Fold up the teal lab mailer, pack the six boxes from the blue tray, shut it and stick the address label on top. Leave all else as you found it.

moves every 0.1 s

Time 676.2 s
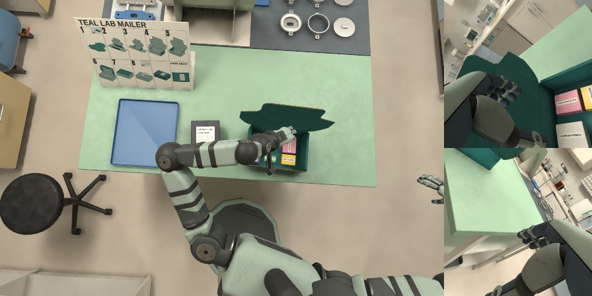C580 R698746254490599514445483582081t512490603i518588605m503590606r489590602e661692184 L554725297508599507411510456063t513499605i518423606m503423606r489422603e463688277

hold
B499497504
B498487518
B496473536
B495461550
B494458553
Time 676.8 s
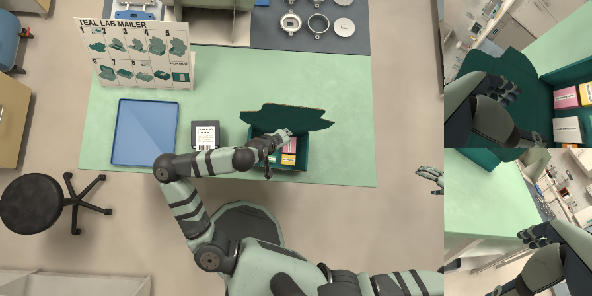C580 R698746264490599513438483577081t512490603i518588605m503590606r489590602e668692191 L551725294507599508415510448063t513499605i518423606m503423606r489422603e463688265

B495464545
B497478529
hold
hold
hold
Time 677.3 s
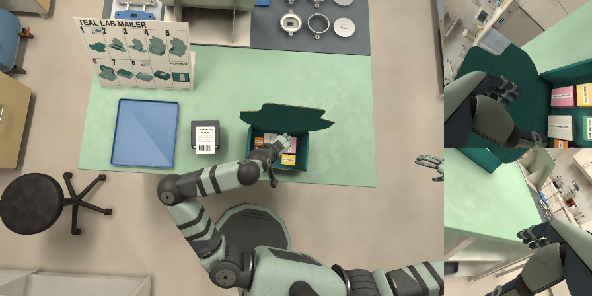C580 R700746274488599512431483571081t512490603i518588605m503590606r489590602e676691198 L550725290506599508420510441063t513499605i518423606m503423606r489422603e464689253

hold
hold
hold
hold
hold
